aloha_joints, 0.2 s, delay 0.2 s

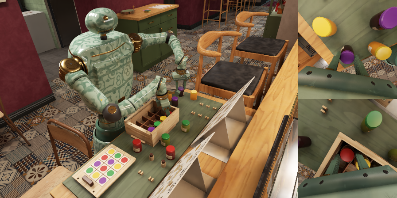R joints 69 5 -72 92 89 -114 -110, 468 64 80, 14 15 -98, 71 -70 0, 46. L joints 73 80 -82 124 103 -92 -151, 375 363 74, 0 0 -100, -70 -71 0, 41. Torso joints 271. Base. Camera 1014 -724 813, -55 63 -55, 78 62 -7
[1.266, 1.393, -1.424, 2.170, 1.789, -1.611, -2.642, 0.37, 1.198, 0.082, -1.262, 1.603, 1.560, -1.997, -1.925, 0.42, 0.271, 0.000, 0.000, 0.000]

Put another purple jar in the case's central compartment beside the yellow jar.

[1.392, 1.331, -1.376, 2.248, 1.981, -1.819, -2.313, 0.01, 1.300, 0.086, -1.229, 1.643, 1.727, -2.106, -1.811, 0.42, 0.271, 0.000, 0.000, 0.000]
